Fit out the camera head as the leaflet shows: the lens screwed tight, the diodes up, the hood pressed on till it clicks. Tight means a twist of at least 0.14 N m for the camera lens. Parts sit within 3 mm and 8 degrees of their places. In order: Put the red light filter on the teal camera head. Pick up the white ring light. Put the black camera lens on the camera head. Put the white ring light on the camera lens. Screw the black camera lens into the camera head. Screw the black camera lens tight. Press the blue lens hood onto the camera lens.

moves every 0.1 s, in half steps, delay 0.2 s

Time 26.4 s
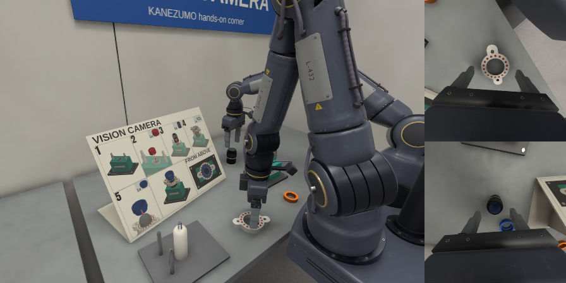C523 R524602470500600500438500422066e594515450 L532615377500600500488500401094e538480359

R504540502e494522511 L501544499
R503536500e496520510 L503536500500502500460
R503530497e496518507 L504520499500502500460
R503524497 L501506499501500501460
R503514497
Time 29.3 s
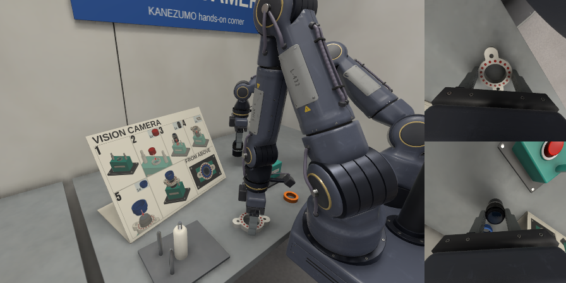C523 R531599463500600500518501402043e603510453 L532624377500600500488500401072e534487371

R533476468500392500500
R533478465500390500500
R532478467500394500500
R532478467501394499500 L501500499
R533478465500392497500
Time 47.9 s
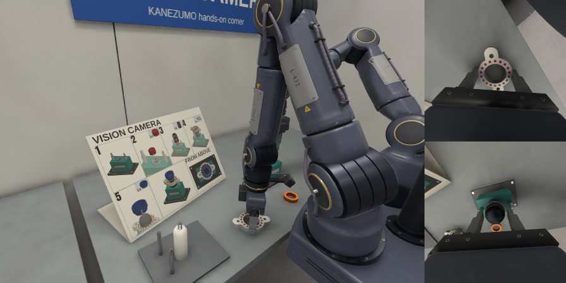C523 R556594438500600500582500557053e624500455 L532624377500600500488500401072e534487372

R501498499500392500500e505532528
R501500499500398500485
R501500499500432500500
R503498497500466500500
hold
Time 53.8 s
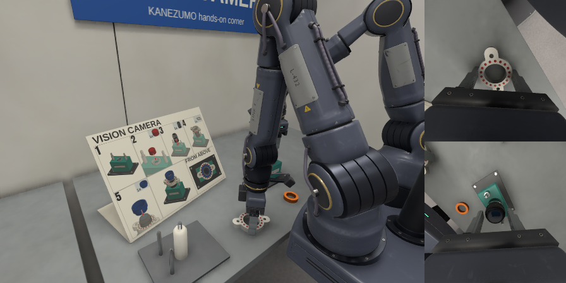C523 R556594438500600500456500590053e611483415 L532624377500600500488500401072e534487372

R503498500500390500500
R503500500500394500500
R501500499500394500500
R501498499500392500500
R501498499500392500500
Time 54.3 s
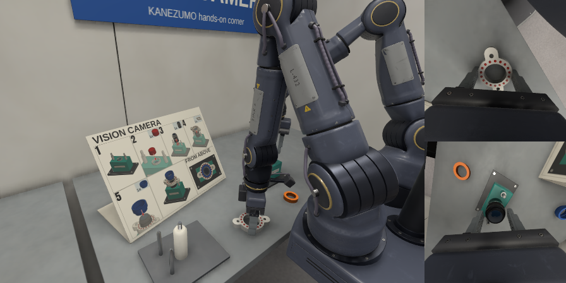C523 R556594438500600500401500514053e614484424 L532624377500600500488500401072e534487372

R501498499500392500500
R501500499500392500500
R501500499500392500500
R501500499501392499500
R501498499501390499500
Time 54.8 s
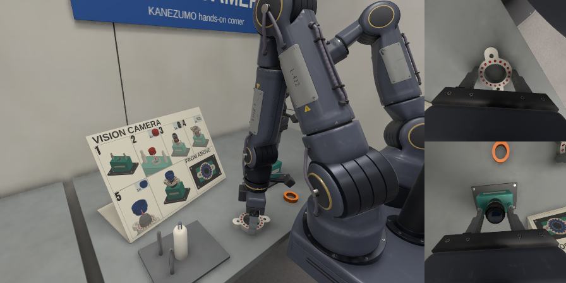C523 R556594438500600500427500432053e617486431 L532624377500600500488500401072e534487372

R501498499500392500500
R501498499500394500500
R504500499500392500500
R504500499500392500500
R501500499500390500500
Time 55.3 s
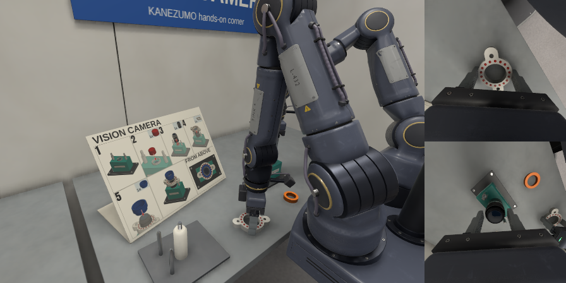C523 R556593438500600500517500401053e620489439 L532624377500600500488500401072e534487372

R501498499500392500500
R501498499500392500500
R501500499500392500500
R501500499500394500500e506524533
R501500499500392500500
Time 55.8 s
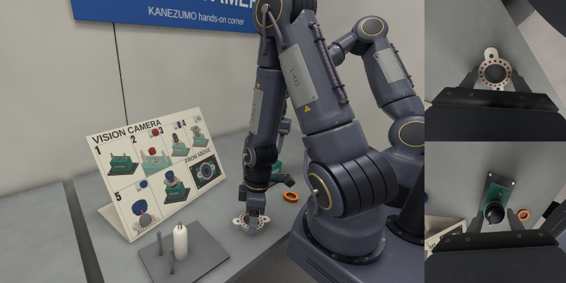C523 R556594438500600500595500470053e623494447 L532624377500600500488500401072e534487372

R501498499500392500500
R501498499500390500500
R501498499501392501500
R501500499501392501500
R501500499500394500500
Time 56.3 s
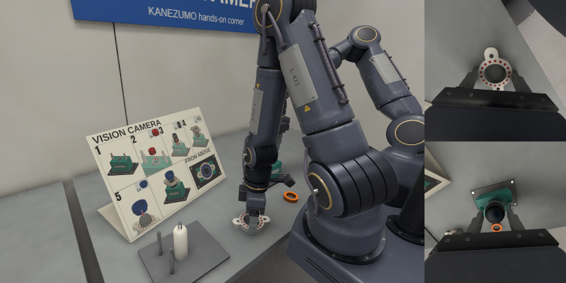C523 R556593438500600500583500556053e624499454 L532624377500600500488500401072e534487372

R501500499500394500500
R501498499500398500485e504532527
R501500499501430499500
R501500499500464500500
hold
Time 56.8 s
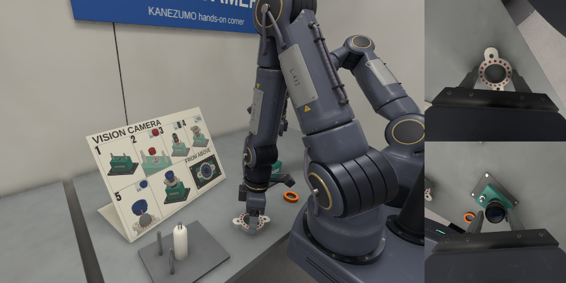C523 R556593438500600500504500600051e626505460 L532624377500600500488500401072e534487372

R501498499500498500500
hold
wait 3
R501498499500516500500
R501498499500536500500
R501498499500566500500
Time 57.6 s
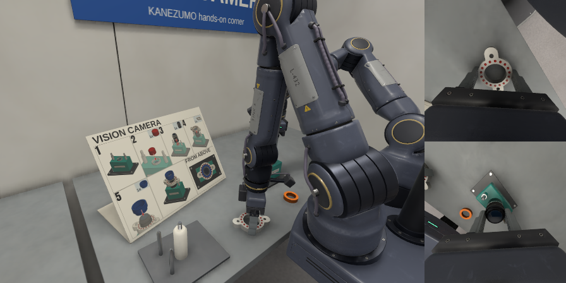C523 R556594438500600500496500600043e626507461 L532624377500600500488500401072e534487372

R501498499500594500500
R501498499500608500500
R501498499500610500500
R501498499500612500500
R501498499501610501500
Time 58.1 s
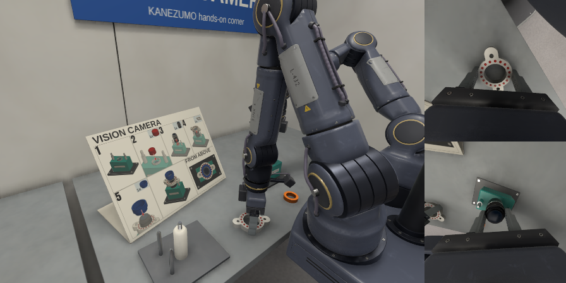C523 R556594438500600500556500583043e625502457 L532624377500600500488500401072e534487372

R501498499501612501500
R503498500500610500500e495482477
R503498500500610500500
R503498500500610500500
R503498500500610500500
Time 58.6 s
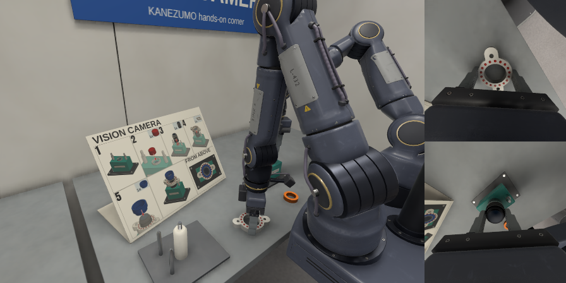C523 R556594438500600500600500496043e623496450 L532624377500600500488500401072e534487372

R503498500500612500500
R503498500500612500500
R504498499501610499500
R504498499501612499500
R504498499500610500500
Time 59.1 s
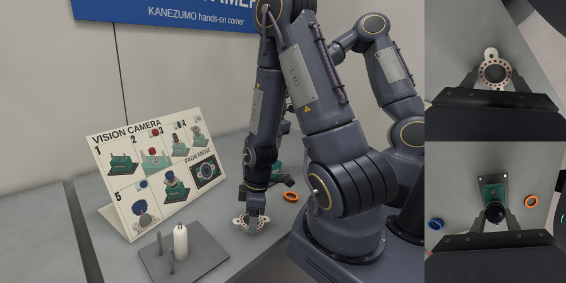C523 R556594438500600500541500409043e620490441 L532624377500600500488500401072e534487372

R504498499500612500500
R504498499500608500500
R504498499500610500500
R504498499500612500500e489490474
R503498497500610500500
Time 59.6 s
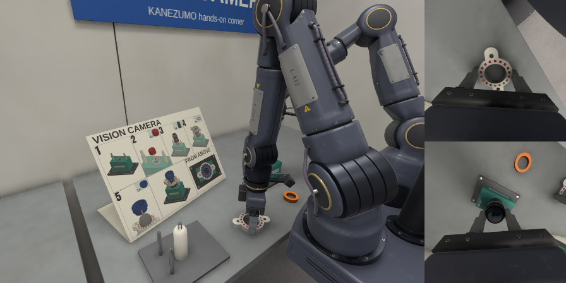C523 R556594438499600500454500411043e618487434 L532624377500600500488500401072e534487372

R503498497500610500500
R503498497500610500500
R503498497500610500500
R503498497500610500500
R503498497500612500500
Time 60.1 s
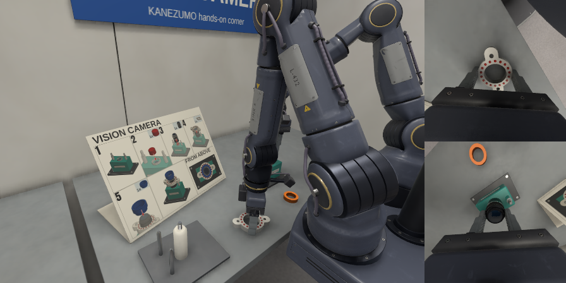C523 R556594438500600501400500502043e614484424 L532624377500600500488500401072e534487372

R503498497500610500500
R503498497500608500500
R503498497500608500500
R501498499500610500500
R504498499500612500504
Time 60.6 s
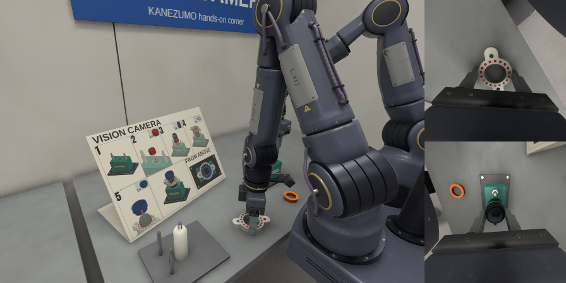C523 R556594438500600500440500580043e611483417 L532624377500600500488500401072e534487372

R503498497500606500500
R501498499500568500500e481504466
hold
hold
R501498499500504500500
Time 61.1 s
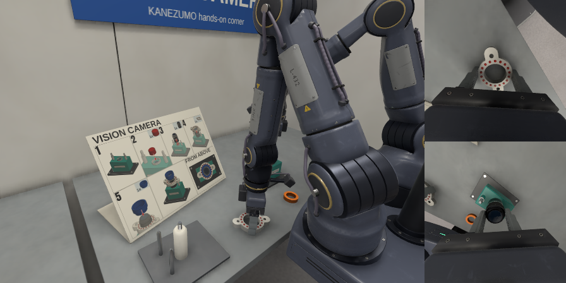C523 R556594438500600500523500597044e606483406 L532624377500600500488500401072e534487372

hold
hold
R501498499500502500512
hold
hold
hold
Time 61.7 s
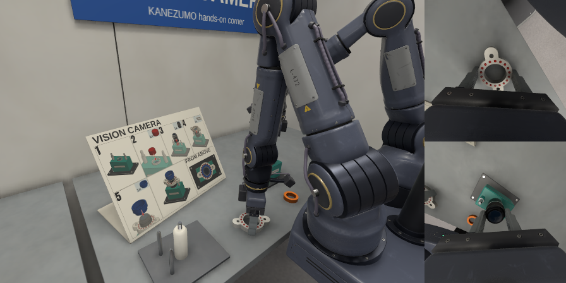C523 R556594438500600500524500597043e606483406 L532624377500600500488500401072e534487372

R503494500500500500524 L503494500
R504468504500496500500e512492483 L503470500500502500500
R507442516501486501500e526486484 L504442504500508500500
R513442546501452501500e533488523 L511420520500526500500
R524460583500420500500e531496564 L517412539499548501500
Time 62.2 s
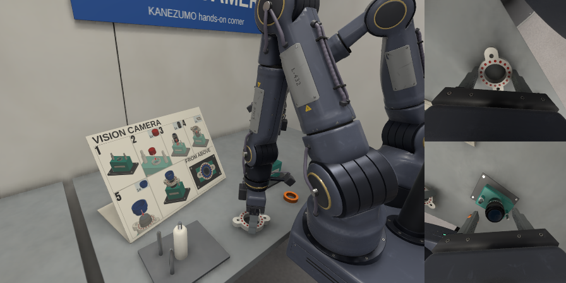C523 R556589439500600500522500598079e609481404 L532620377500600500487500401072e537482363

R529480608499400499500 L525420559499570501500
R527492610499396499500 L531436570500584500500
R529496611500394500500 L532446577500594500500
R527498607501396501500 L535454577500596500500
R529498605500396500500 L536456579500600500500
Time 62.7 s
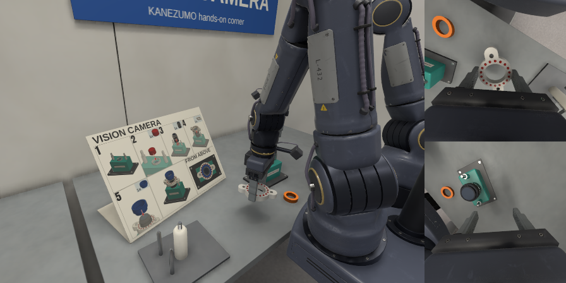C523 R562582462500600500447500585079e615483423 L537600390500600500435500424072e541477347

R526498600500400500500 L536458579500600500500
R522498578500422500500 L534458579500598500500
R517498556501444501500 L535458580500600500500
R506498527501470501500 L535458577500600500500
R503498509 L534458579501600499500
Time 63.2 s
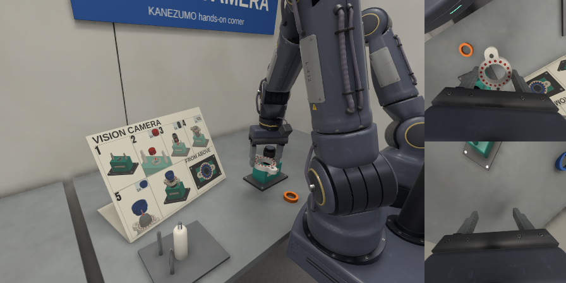C523 R568582487500600500402500519079e619489439 L546589412499600500400499503072e540479354

L532462577501598499500
R502500496501500499500 L534472576500596500500
L528498564500582500500
L523522550500564500500
L513534529501538499500
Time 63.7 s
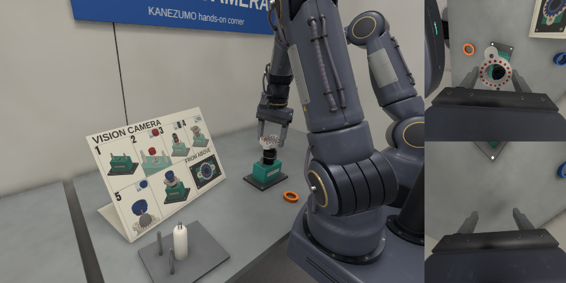C523 R568582490500600500400500510079e619489439 L554580432500600500440500580072e538484368

L507536510501516499500
L500522500503504500500
hold
hold
hold
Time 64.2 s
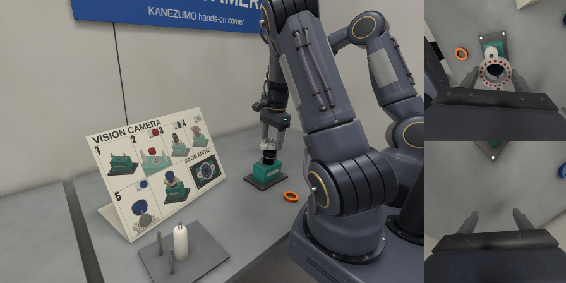C523 R568582490500600500400500510079e619489439 L556588438500600500461500592072e537487374

L502502496
L502506496
L500516497
L501524499
L501526499
